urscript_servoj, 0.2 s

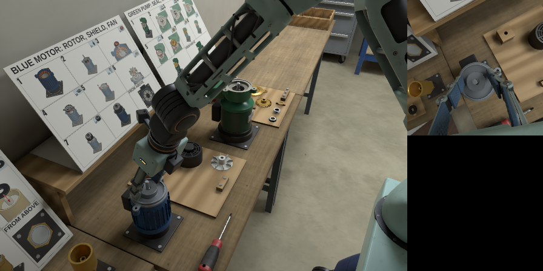R joints 8 34 35 110 -61 32 -105, 574 150 160, 40 -3 -92, -9 -100 -1, 59. Torso joints 380. Camera 167 527 719, 43 -67 -61, -84 -54 -1
servoj([0.1318, 0.6017, 0.6083, 1.9215, -1.0727, 0.5613, -1.8259])
rq_move(146)
set_torso([0.380])

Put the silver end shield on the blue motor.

servoj([0.1819, 0.5660, 0.6692, 1.8968, -0.9689, 0.6324, -1.9127])
